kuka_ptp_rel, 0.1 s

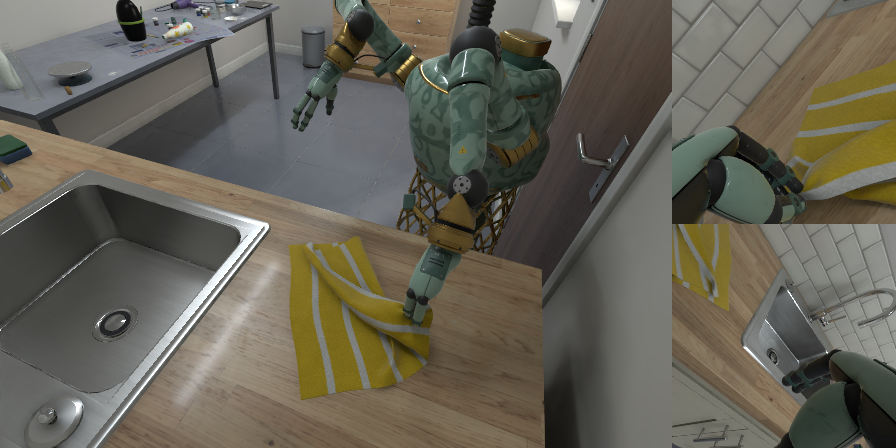R joints 141 30 75 113 95 71 -130, 388 -60 1071, 16 -22 -96, 88 48 4, 81, tips 13 -11 103, 18 86 105, 3 90 105. L joints 146 -5 -45 114 -87 19 106, 397 390 965, 5 4 -100, -77 -64 -6, 0, tips 13 -33 104, 18 -44 105, 3 -45 104. Torso joints 644. Camera 638 630 1441, -30 -67 -68, -92 39 2

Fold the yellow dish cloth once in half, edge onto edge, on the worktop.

L: PTP_REL {A1 0.23, A2 -0.03, A3 0.01, A4 0.13, A5 0.44, A6 0.03, A7 -0.72}
